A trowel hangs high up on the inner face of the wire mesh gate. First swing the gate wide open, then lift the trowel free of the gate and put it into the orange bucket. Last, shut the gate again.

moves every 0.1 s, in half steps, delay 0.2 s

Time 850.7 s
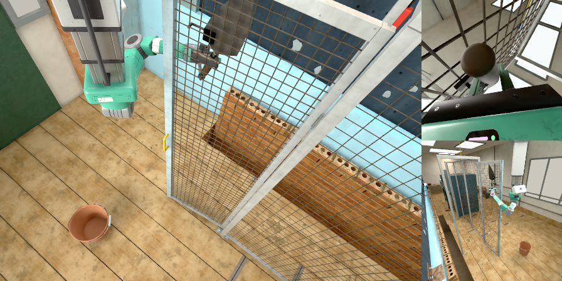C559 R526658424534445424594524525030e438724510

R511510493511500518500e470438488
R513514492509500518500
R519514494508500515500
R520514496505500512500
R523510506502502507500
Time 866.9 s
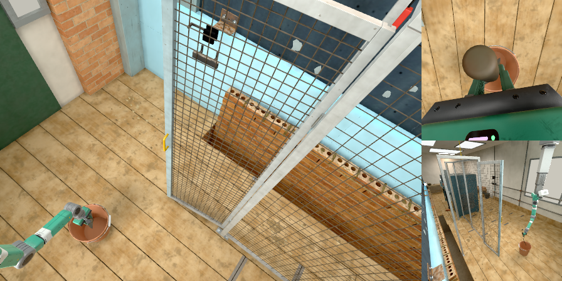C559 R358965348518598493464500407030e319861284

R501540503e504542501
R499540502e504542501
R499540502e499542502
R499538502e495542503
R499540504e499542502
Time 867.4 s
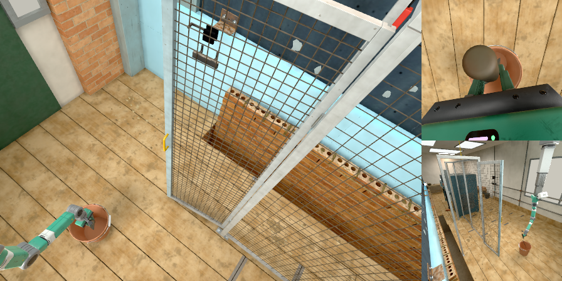C559 R358976348518598493464500407030e319872284

R501538504e497542501
R501540503e497542501
R499540502e497542501
R499538502e497542501
R499540502e500542500
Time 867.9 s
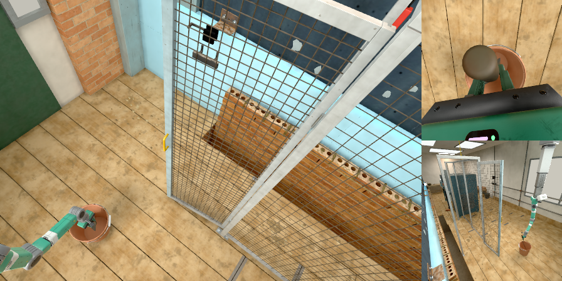C559 R358987348518598493464500407030e319883285

R499538502e497542501
R499540502e499542502
R499538502e496542501
R501540503e499542502
R499540502e499542502
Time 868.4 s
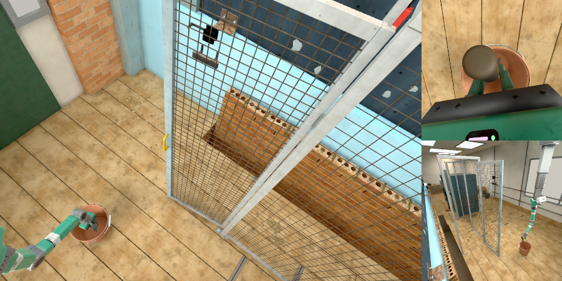C559 R357997348518598493464500407030e319893284

R501536503e493542502
R499528502e483540501
R499520502e483532501
R499514502e493522502
R501506503e499510502
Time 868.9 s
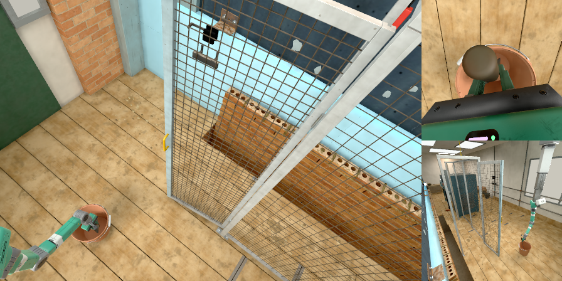C559 R358999348518598493464500407030e317904285

Re502502501
hold
hold
hold
R502506501501500503500
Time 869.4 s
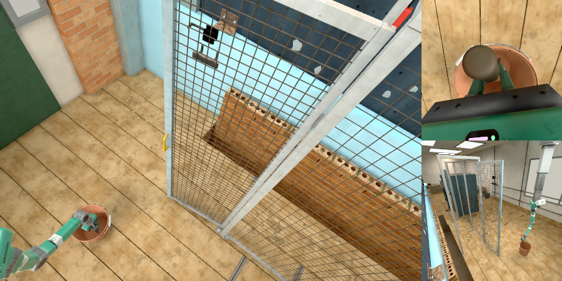C559 R358999348518598493464500407030e317907284

R500516500e520502502
R501530496503500505500e527502507
R503542490501500509500e515500520
R503548490503500509500
R501548496503500509500
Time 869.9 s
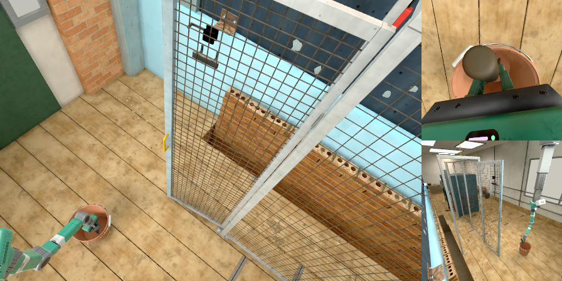C559 R358999347516599494464500407030e320907285

R497542503504500508500
R498536506504500508500
R499528502
R498520499501500504532
R498512499
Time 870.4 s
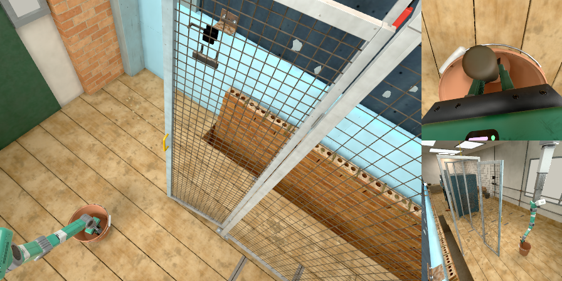C559 R358999346510599496464500407030e319904297

R497504501500500500500
hold
hold
hold
R499500502
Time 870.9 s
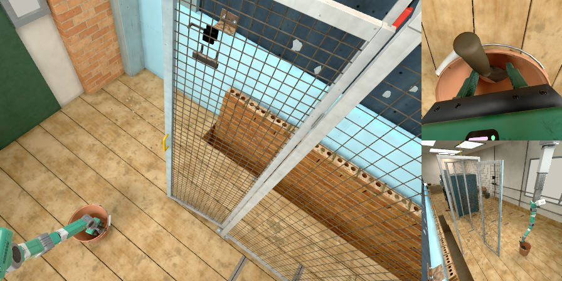C559 R358999346509600496464500407062e321903301

hold
hold
hold
R500496500
R500488500e500488500
R500478500e503474503
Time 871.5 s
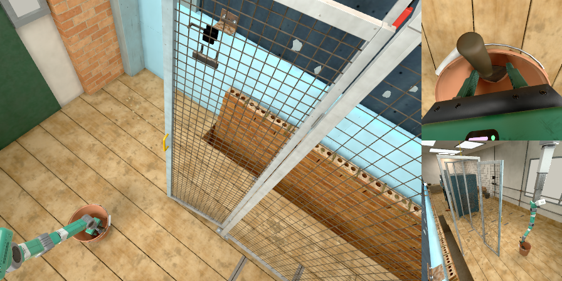C559 R357999346509600496464500407062e321903301

R500466500e503462505
R500456500e499458497
R498448499e495458490
R500446500e494460485
R500452500e497460491
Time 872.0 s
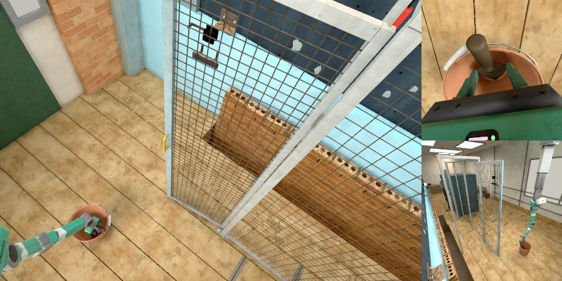C559 R357999346509600496464500407062e321897301

R501456498e499458497
R501456498e500456500
R500456500e500456500
R500458500e501456503
R500458500e500456500
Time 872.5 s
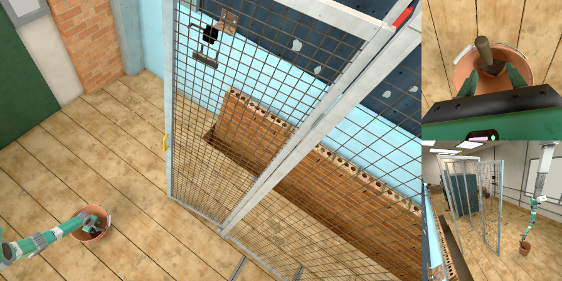C559 R357999346509600496464500407062e320886299

R500456500e499458497
R500458500e500458500
R500458500e500458500
R500460500e501458503
R501456498e501458498
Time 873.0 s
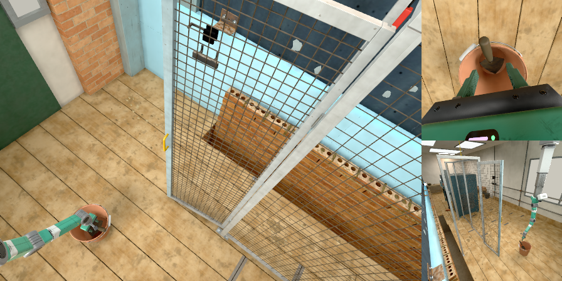C559 R357995346509600496464500407062e320875299

R500458500e500456500
R500458500e500456500
R499458502e499456502
R500458500e500458500
R500460500e499458502
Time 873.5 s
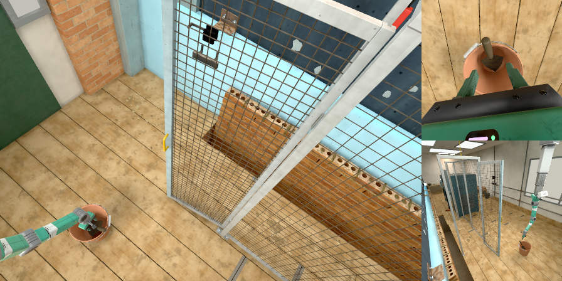C559 R357984346509600496464500407062e320864299

R500462500e503456505
R500472500e508452520
R500482500e508466515
Re503486505
hold
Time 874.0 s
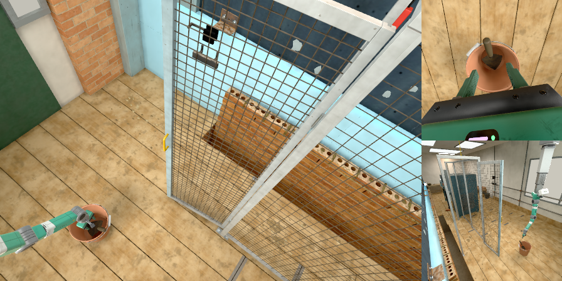C559 R358975346509600496464500407062e321852300

hold
hold
hold
R504492501503496503505
R509482505507490504507
R518466510512482508500
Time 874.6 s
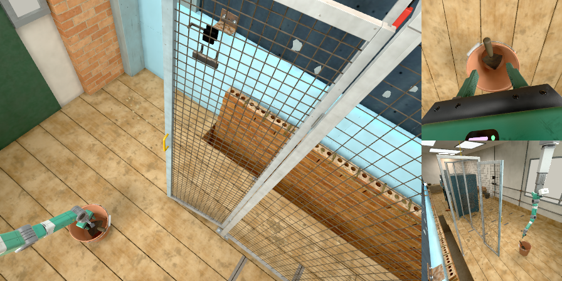C559 R357975346509600496464500407062e321851301

R524452516518474514506
R534436524524466518500
R539426528527460519507
R537420529531458523500e567502438
R536418526530458524506e547498465
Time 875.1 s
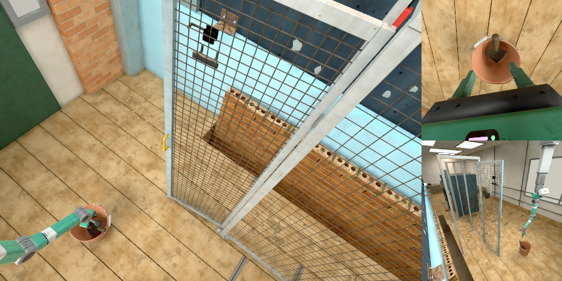C559 R362965350500600509481509402075e325854287

R530418524531458523500e550496468
R529418522532460517500e560492463
R527416513534460511500
R518416510536462505500
R506416508540464498500
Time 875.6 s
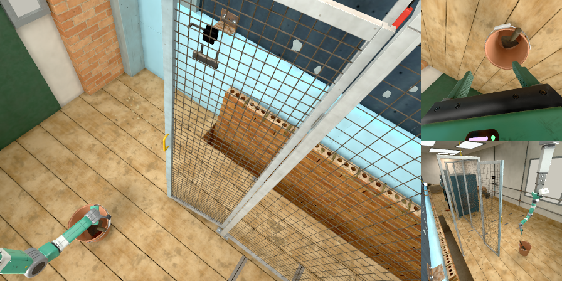C559 R371944356476592531514535407088e340854274

R504418501542466495505
R501416498542468493500
R498416499542468493500
R498414499545468491497e521488450
R499414497545466491500
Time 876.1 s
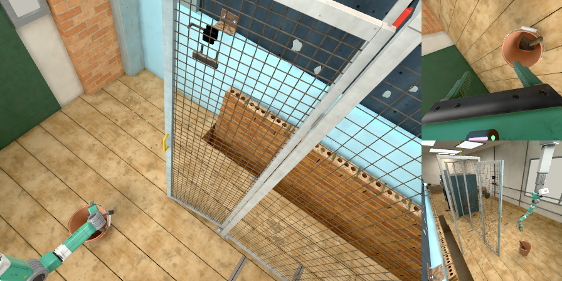C559 R374922358466579551542561433093e344852262

R501414496545466491500
R499414497543468491500
R493414496544470489500
R486412491545472490500
R477412486546474488500
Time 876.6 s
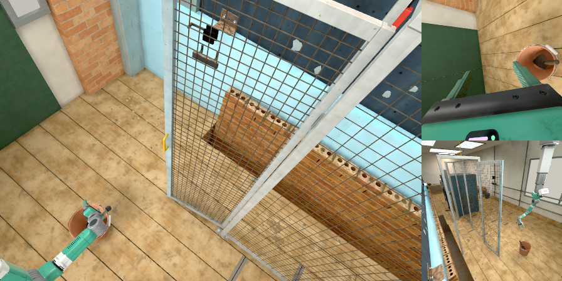C559 R374900358455560566563574476090e347849252

R470412484547476486500
R464412482547480484500
R461408479549480484500
R459408476549480484500e481490462
R459410476550480483500e481490467
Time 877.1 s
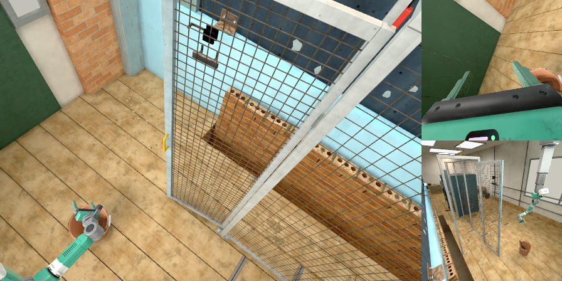C559 R367877355446539575574565519090e344848244

R457410478550480483500e481492475
R457410478549480484500
R457408476549480484500
R460412474549482484500
R463422477545484485500
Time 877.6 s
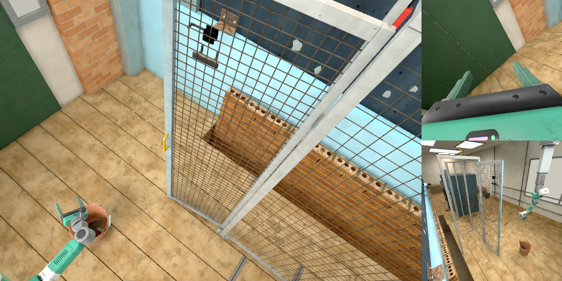C559 R356853349437516576575536555090e340845236

R468434481538486487500
R477452486528488492500
R487468489518492495500
R493484496
R498494499
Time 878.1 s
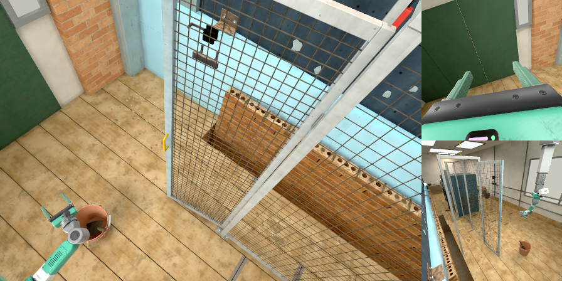C559 R347835344428500569569504572090e336846236

hold
hold
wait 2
B501499498
B504495493
B509491486
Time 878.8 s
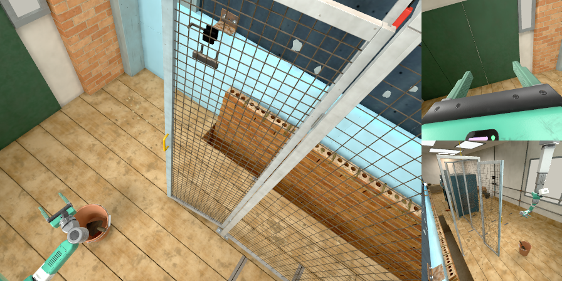C559 R346833343427498568568500573090e336846236

B515486477
B520481470
B525475462
B530471455
B536469450
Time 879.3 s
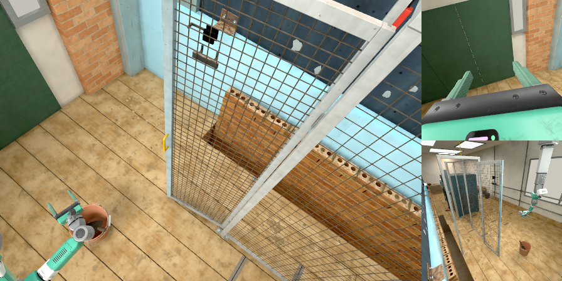C559 R357833349432498574574500568090e338846242

B542467444
B547465439
B553464434
B558465431
B562466429
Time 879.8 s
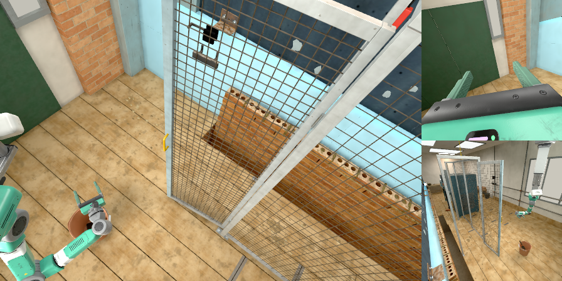C559 R386833364448498586586500552090e346846262

B565469428
B568472426
B569475427
B570479427
B568485430
